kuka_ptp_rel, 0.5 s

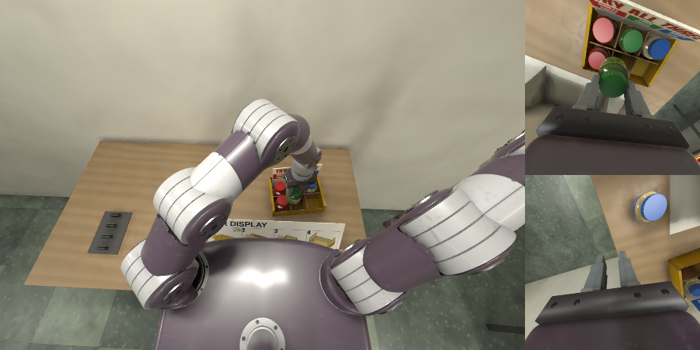R joints 57 29 32 119 -11 0 -37, 207 -413 161, 0 0 -100, 16 99 0, 24. L joints -44 44 19 87 -1 30 -122, 372 -113 184, 0 1 -100, 23 -97 -1, 45. Torso joints 846. Base. Camera 9 -1 906, 51 2 -86, 3 -100 0

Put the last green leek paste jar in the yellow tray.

R: PTP_REL {A1 0.01, A2 -0.07, A3 0.01, A4 0.12, A5 -0.01, A6 -0.08, A7 0.00}
L: PTP_REL {A1 -1.38, A2 6.40, A3 -0.76, A4 -5.94, A5 0.54, A6 0.53, A7 -4.56}
L: GRIP(39.7)
